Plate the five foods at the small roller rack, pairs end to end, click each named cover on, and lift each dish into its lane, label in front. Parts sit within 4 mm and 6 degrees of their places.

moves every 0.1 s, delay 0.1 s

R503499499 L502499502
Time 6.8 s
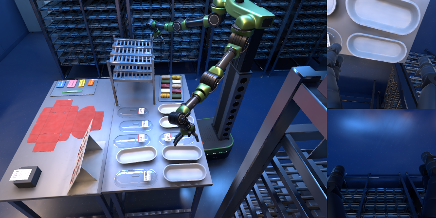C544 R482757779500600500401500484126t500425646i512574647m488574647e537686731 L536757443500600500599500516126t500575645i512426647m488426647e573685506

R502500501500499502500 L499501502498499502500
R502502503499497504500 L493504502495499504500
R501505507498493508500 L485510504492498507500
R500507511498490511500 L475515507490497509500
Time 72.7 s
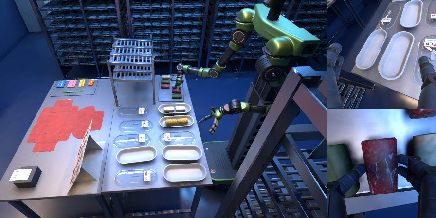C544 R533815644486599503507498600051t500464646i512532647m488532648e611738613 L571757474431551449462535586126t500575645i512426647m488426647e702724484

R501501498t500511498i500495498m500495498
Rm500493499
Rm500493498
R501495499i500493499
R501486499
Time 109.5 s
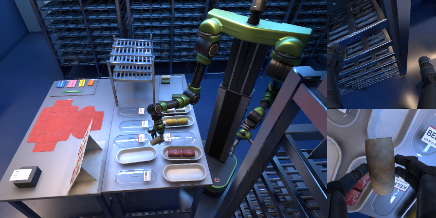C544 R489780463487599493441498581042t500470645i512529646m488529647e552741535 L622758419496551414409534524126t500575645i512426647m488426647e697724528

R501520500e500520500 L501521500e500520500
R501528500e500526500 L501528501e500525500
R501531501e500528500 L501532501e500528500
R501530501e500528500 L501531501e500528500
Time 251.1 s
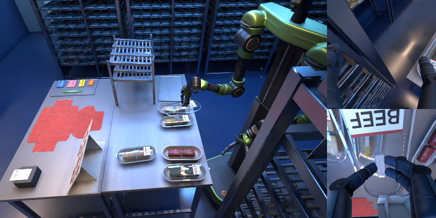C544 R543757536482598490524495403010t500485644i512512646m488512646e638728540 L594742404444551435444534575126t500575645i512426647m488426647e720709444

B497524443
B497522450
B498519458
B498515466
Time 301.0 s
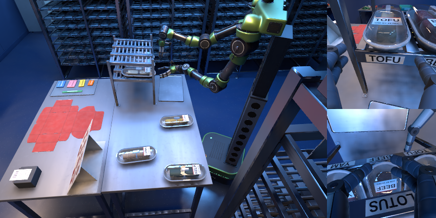C544 R495731662486598486502486401033t500475645i512524647m488525647e586686638 L495748620404523485487510599117t500568646i512434647m488434647e603725544

R533545480501517501500t500499500 L536494451495502494500
R535549478501519501500 L539494447495503493500
R537552478501519501500 L540494445495503493500
R537553477501519501500 L540494445495503493500
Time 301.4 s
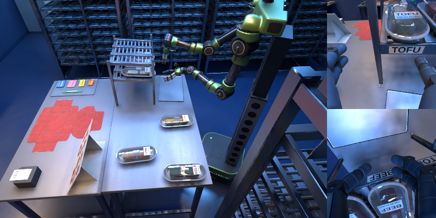C544 R505747655482598491482487403034t500474645i512525647m488525647e596699633 L508747603406530487491516598117t500568646i512434647m488434647e615728528

R538554478501520501500 L540494444495503493500
R538553478501520501500 L541494445494503493500
R537553478501520501500 L541494444494503493500
R537553478502519501500 L541494444494502493500
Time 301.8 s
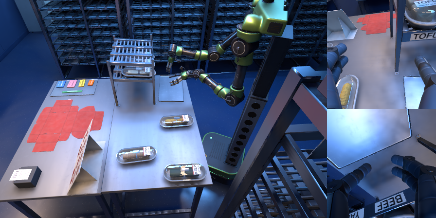C544 R517765648480598496460488409034t500474645i512525647m488525647e607709628 L521745585408537488497523597117t500568646i512434647m488434647e628727512

R537553477502519501500 L541494444495502493500
R538553478501519501500 L541494444495502493500
R536551479501519501500 L541494445495503493500
R534547481501518501500 L540494445494503493500
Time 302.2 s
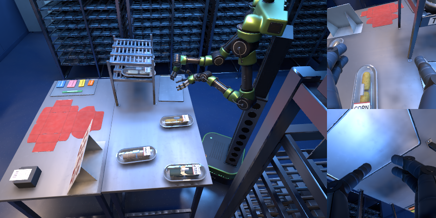C544 R527780642478598502444489418034t500474645i512525647m488525647e616715625 L532744569410543489501528596117t500568646i512434647m488434647e644721498

R527538484501514501500 L539494448495502493500
R521528489500511501500 L536495451495502494500
R513517493 L530495461496502495500
L522496471497501496500
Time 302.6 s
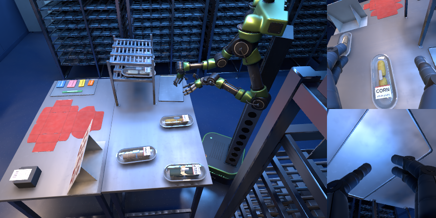C544 R535791637478597506433489426034t500474645i512525647m488525647e620718623 L544743553413549489506533594117t500568646i512434647m488434647e662712493

R502502499500501500500 L514498483
L507499492499500499500
hold
hold
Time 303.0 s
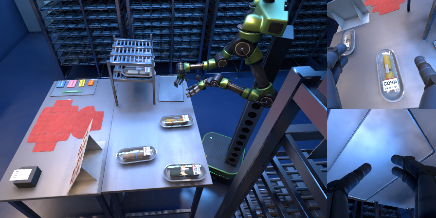C544 R535792637478597506433489427034t500474645i512525647m488525647e620718623 L547742548415551489508534594117t500568646i512434647m488434647e668709494

hold
R502499500
hold
hold
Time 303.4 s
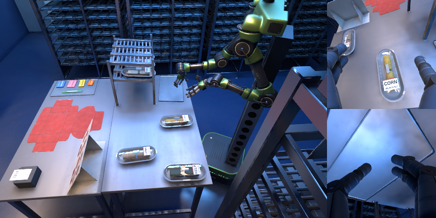C544 R535791637478597506433489427034t500474645i512525647m488525647e620718623 L547742548415551489508534594117t500568646i512434647m488434647e668709494

L501500500
hold
hold
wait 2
B500499506
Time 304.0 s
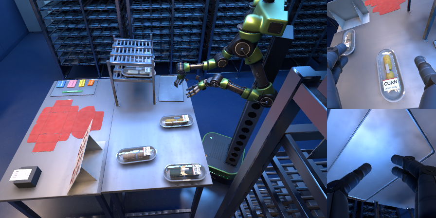C544 R535792637478597506433489427034t500474645i512525647m488525647e620718623 L547742548415551489508534594117t500568646i512434647m488434647e668709494

B499497515
B499495526
B498493536
B498491546
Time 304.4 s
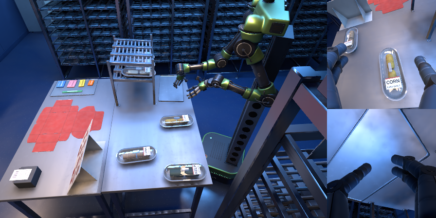C544 R531792629478597504438489422034t500474645i512525647m488525647e617718621 L550742542416551482501534594117t500568646i512434647m488434647e674709496

B498489554
B498487562
B497486568
B497486574
